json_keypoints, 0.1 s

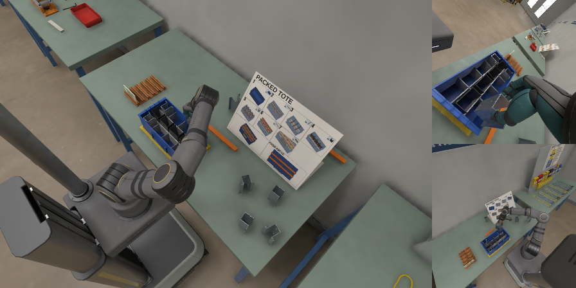R 415 70 193, 2 -13 -99, 0 99 -13, 29, tips 13 18 104, 18 60 105, 3 60 105. Base. Camera 61 -450 1031, 36 39 -85, 74 -67 0
{"arm": {"points": [412.5, 85.6, 312.5, 415.1, 45.8, 196.6, 415.1, 94.7, 190.3], "thumb": [12.5, 18.3, 104.4], "index": [18.2, 59.9, 105.1], "middle": [2.8, 60.4, 105.0]}, "base": [0.0, 0.0, 0.000]}

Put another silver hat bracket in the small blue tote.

{"arm": {"points": [411.5, 86.5, 302.0, 414.5, 54.4, 185.1, 414.6, 88.7, 180.9], "thumb": [13.7, 36.3, 99.5], "index": [17.6, 47.4, 102.1], "middle": [3.0, 53.4, 102.9]}, "base": [0.0, -0.2, 0.000]}
